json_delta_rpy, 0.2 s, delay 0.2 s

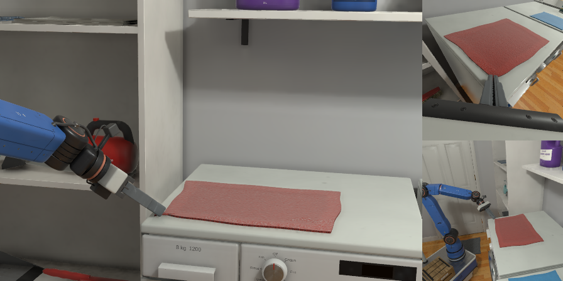R 478 -551 867, -4 -78 -62, -100 6 0, 2. Camera -742 82 1319, 83 -52 -21, -53 -85 1

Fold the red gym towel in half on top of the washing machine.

{"arm": {"position": {"x": -2.5, "y": -9.9, "z": 12.8}, "rotation": {"roll": 3.3, "pitch": -4.2, "yaw": -3.7}}}
